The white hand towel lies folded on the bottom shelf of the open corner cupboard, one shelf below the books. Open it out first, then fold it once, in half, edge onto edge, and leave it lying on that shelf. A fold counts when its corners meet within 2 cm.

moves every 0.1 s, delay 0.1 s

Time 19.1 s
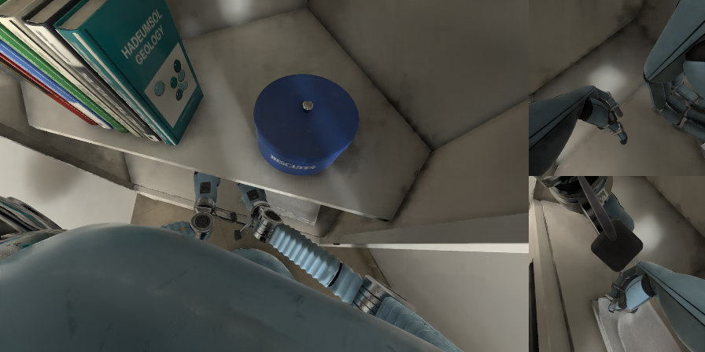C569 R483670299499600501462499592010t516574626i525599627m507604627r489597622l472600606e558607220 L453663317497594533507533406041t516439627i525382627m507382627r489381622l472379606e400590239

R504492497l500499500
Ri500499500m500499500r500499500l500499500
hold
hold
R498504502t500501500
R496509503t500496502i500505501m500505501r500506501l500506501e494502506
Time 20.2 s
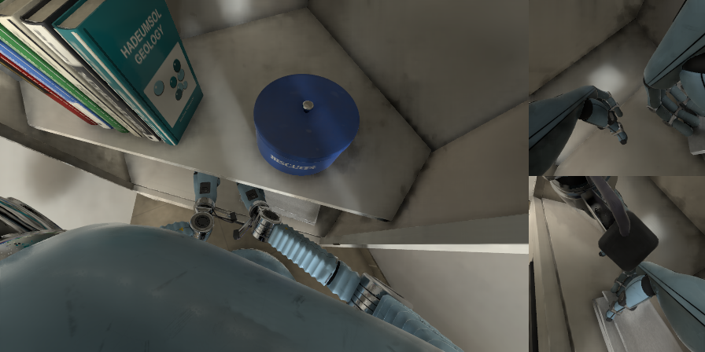C569 R482672300500600500462500592046t516558630i525621627m507621627r489617623l473620607e556607221 L453663317497594533507533406041t516439627i525382627m507382627r489381622l472379606e400590239

Rt500501498
Rt500501498
hold
Rt500499500
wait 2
R501501501
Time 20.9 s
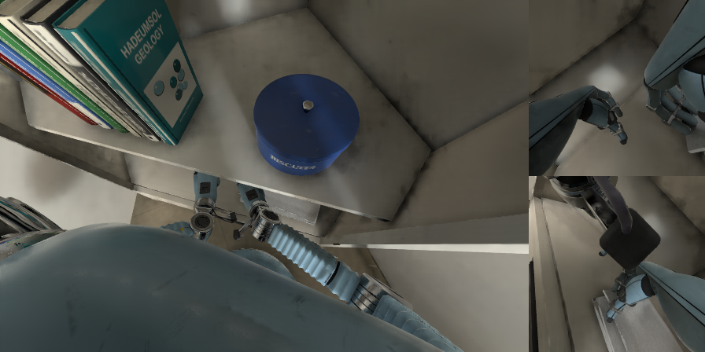C569 R482672300500600500462500592048t516557628i525621627m507622627r489622623l473625606e556607221 L453663317497594533507533406041t516439627i525382627m507382627r489381622l472379606e400590239

R501503502499500500500
R501504502
R501504502
R501503501500501501500
hold
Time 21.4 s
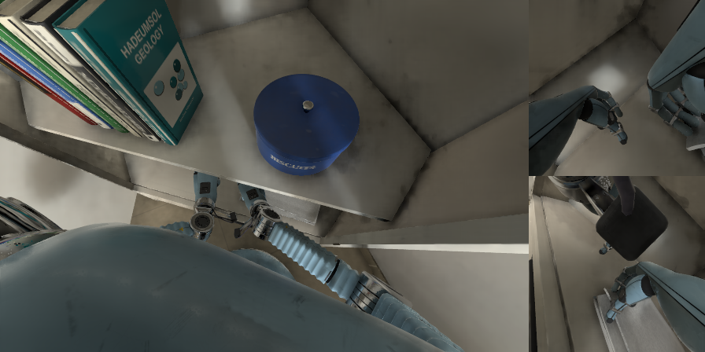C569 R482674300500600499462501592048t516557628i525621627m507622627r489622623l473625606e555607222 L453663317497594533507533406041t516439627i525382627m507382627r489381622l472379606e400590239

R500500499500500500500
Rt500504499i500496500m500495500r500496500l500495500
Rt501508500i499494500m500497500r500494500l500494500
Rt501517498i499488499m500494499r500494500l500494500
Rt501522497i499485498m500491499r500494500l500494500
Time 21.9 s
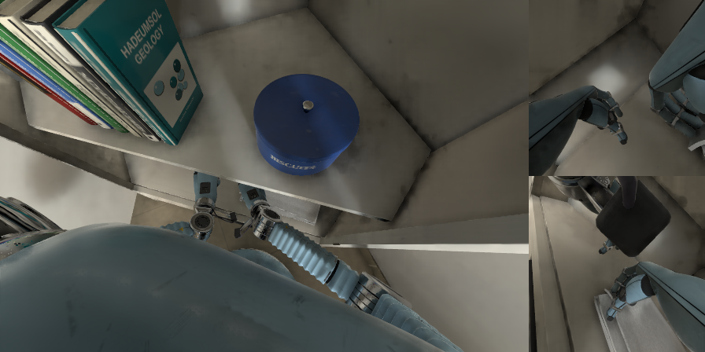C569 R482674300500600500462500593035t517565627i525615627m507618627r489617623l473619606e555607222 L453663317497594533507533406041t516439627i525382627m507382627r489381622l472379606e400590239

Rt501522495i499483498m500487499r500492500l500492500
Rt500512497i499490499r500490500l500490500
R500500500t500502499i500496500m500494500r500490500l500491500
Rt500498502i500499501r500493500l500493500
Rt500500501i500498500m500497500r500496500
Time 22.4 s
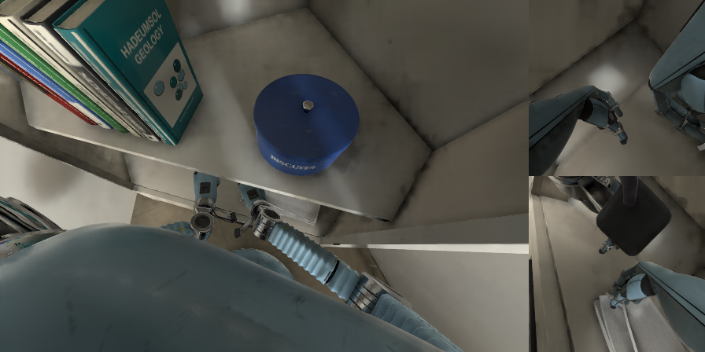C569 R482674300500600499462500593005t517581624i524601626m507606626r489604623l473606606e555607222 L453663317497594533507533406041t516439627i525382627m507382627r489381622l472379606e400590239

Rt501507495i499493499m500495499r500498500
Rt501514491i499486497m499489498r500496500l500496500
Rt501516492r500494500l500494500
Rt501514494
Rm500494499
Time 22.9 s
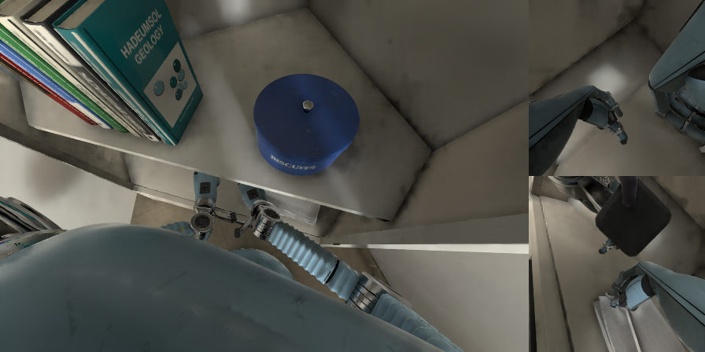C569 R482674300500600500462500593000t517584623i525599626m506600626r489597623l473600606e555607222 L453663317497594533507533406041t516439627i525382627m507382627r489381622l472379606e400590239

Rt502514493i498487496
Rm500493498r500499500
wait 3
R502495499
R505490499501500500500
R508487500502500501500
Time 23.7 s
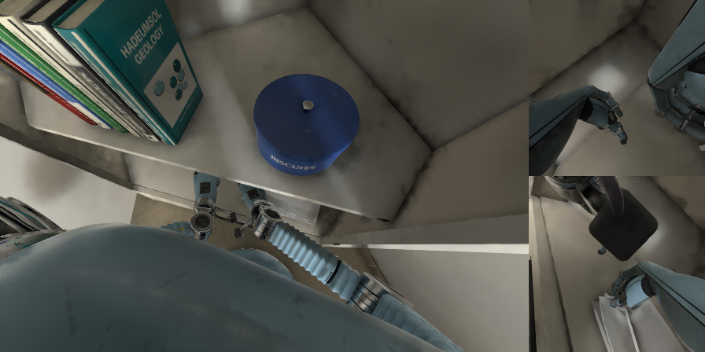C569 R483673300500600500462500593000t517584624i525599626m506600627r489596623l473599606e556607222 L453663317497594533507533406041t516439627i525382627m507382627r489381622l472379606e400590239

R510485501502501501500
R514482502502503502500
R516481503503504502500e514496493
R511488502
hold
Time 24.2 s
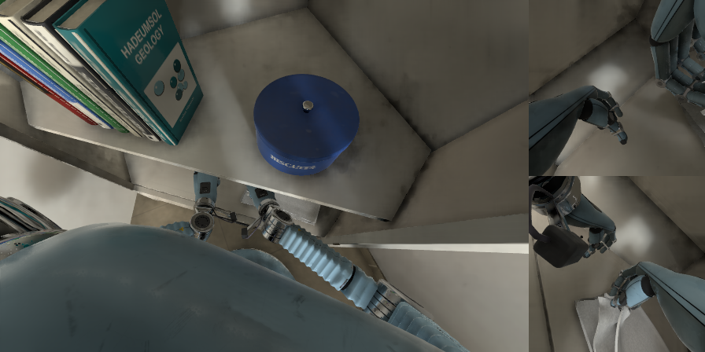C569 R490664301497600504466495594000t517584624i525599626m506600627r489596623l473599606e563605218 L453663317497594533507533406041t516439627i525382627m507382627r489381622l472379606e400590239

R500499500
hold
R500500500
R499502500
R491508499498499499500
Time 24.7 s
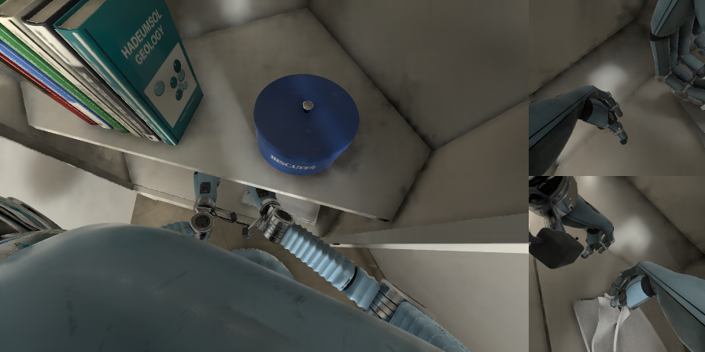C569 R490664301497600504466495594000t517584624i525599626m506600627r489596623l473599606e563605219 L453663317497594533507533406041t516439627i525382627m507382627r489381622l472379606e400590239

R483515499497497498500
R484516499497497498500
R489513499498498499500
R492509499
R495507500t501514494i497488497
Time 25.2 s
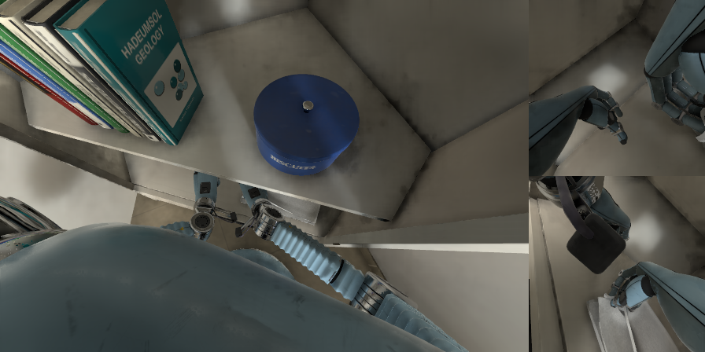C569 R483671301500600500462500593000t517584624i525599626m506600627r489596623l473599606e557607222 L453663317497594533507533406041t516439627i525382627m507382627r489381622l472379606e400590239

R497504500t501507497i498493498m500497499r500503500l500503501
R499503501t500496502i499503500m500504500r500509500l500509501
R499501502t501490503i501509500m500508500r500512500l500512500
R499500502t501488503i501510500m500508500r500511500l500510499
R499500502t500490502i501508500r500508500
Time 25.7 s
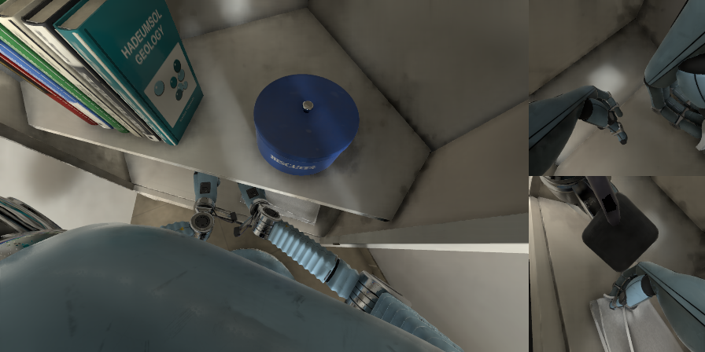C569 R482673302500600500462500593014t517576627i525606627m506607627r489608623l473610606e555607223 L453663317497594533507533406041t516439627i525382627m507382627r489381622l472379606e400590239

R499500502t500496501i500503500r500505500l500502500
Rt499498500r500501500
Rr500499500
Ri500499501r500498500
hold
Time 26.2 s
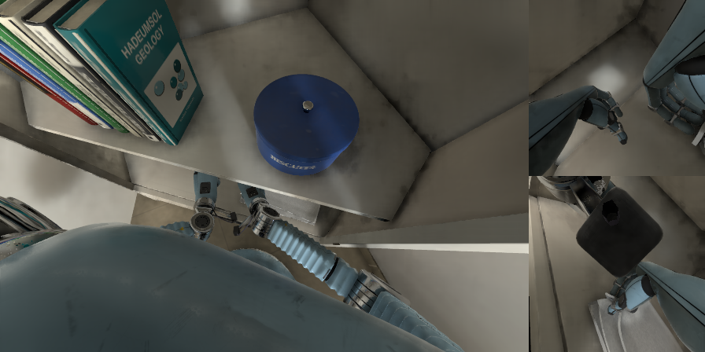C569 R482673302500600500463500593022t516570627i525609627m506609627r489611623l472613606e555607223 L453663317497594533507533406041t516439627i525382627m507382627r489381622l472379606e400590239

hold
hold
Rt500499500
Rt500501501i500497500m500496501r500496500l500496500
R500498499t500502500i500499499m501500500r500494500l500494500
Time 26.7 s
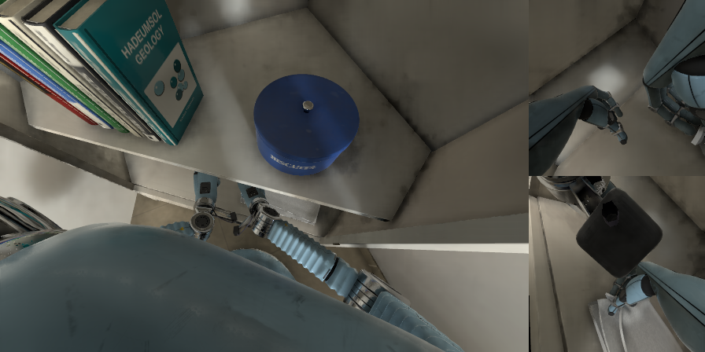C569 R482673302500600500463500593021t516570628i525608628m506608627r489609623l472612606e555607223 L453663317497594533507533406041t516439627i525382627m507382627r489381622l472379606e400590239

R499497498t501508499i499494499m500498500r500494500l500494500
R499497497500499500500t501516493i499490497m500495498r500496500l500496500
R499497497t502521490i498486497m500492498
Rt502520490i498485496m500489498r500493500l500493500
hold
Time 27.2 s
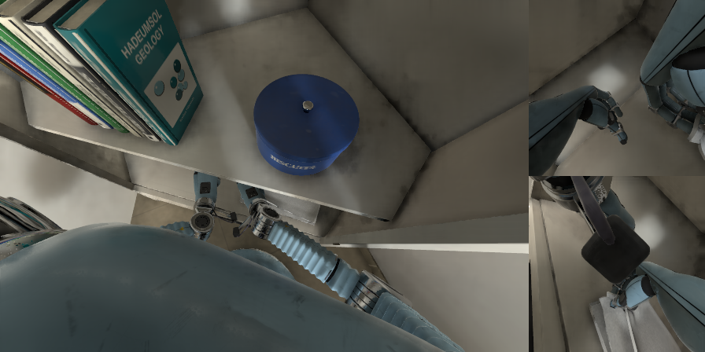C569 R481671301500600500462500592001t517583624i524600626m507602626r489602623l472604606e555607223 L453663317497594533507533406041t516439627i525382627m507382627r489381622l472379606e400590239

hold
hold
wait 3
R500499500
R503494500501500500500
R506488500
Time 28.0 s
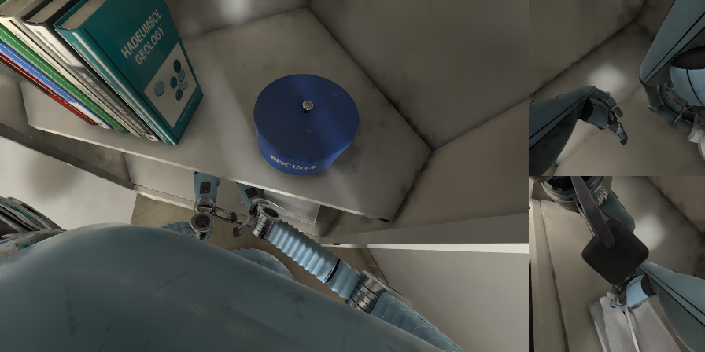C569 R482670301500600501462499592001t517583624i524600626m507602626r489597623l472599606e556607222 L453663317497594533507533406041t516439627i525382627m507382627r489381622l472379606e400590239

R508486500501500500500
R507487501
R505492500e508498502
Re504499503
hold
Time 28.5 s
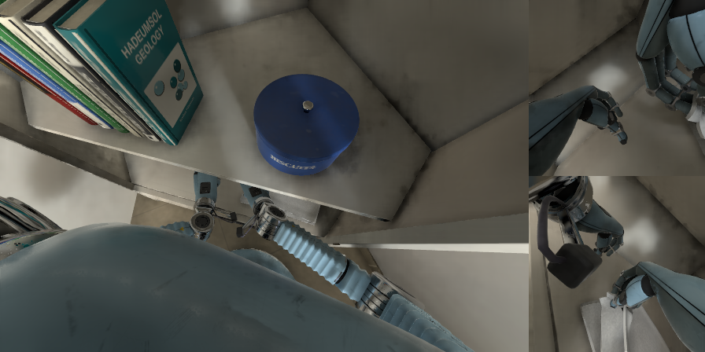C569 R484665301500600502462498592001t517583624i524600626m507602626r489597623l472599606e560606222 L453663317497594533507533406041t516439627i525382627m507382627r489381622l472379606e400590239

hold
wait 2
R497507499
R494514497
R493517496499501500500
R493515497t502515493i499487497
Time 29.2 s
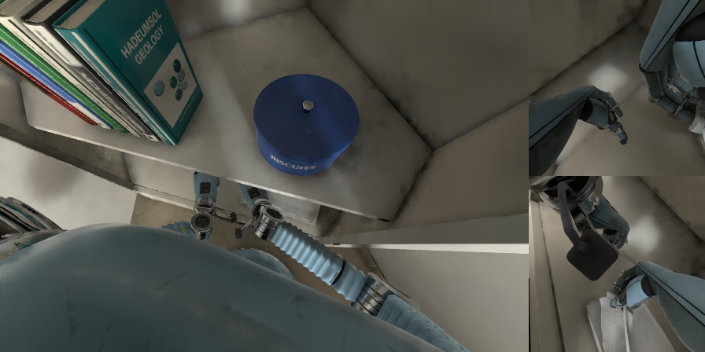C569 R482670300500600501462499593001t517583624i524600626m507602626r489597623l472599606e557607221 L453663317497594533507533406041t516439627i525382627m507382627r489381622l472379606e400590239

R496509498499500500500t501505498i500495499m499500500r500506500l500506501
R499503499t500490503i501510501m500512501r500513501l500516502
Rt500479504i501521501m500517501r500520501l501520502
Rt500474502i500523500m500519500r500517501l501517500
Rt500482501i500514500m500511500r500515499l500512498
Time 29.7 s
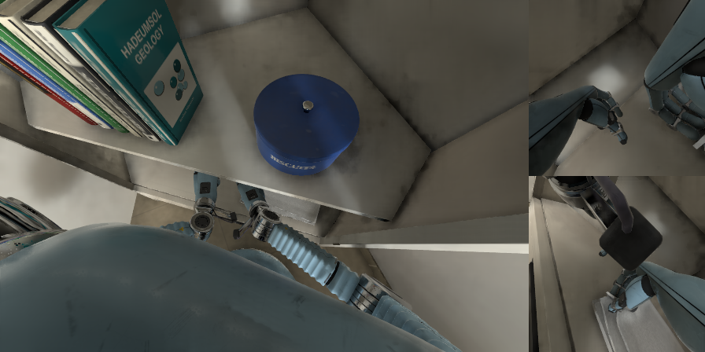C569 R481673300500600500462500593036t517565628i525619628m506618628r489616624l473619608e555607221 L453663317497594533507533406041t516439627i525382627m507382627r489381622l472379606e400590239

Ri500504500
Rt500497499r500504499
Rt500500498
hold
hold
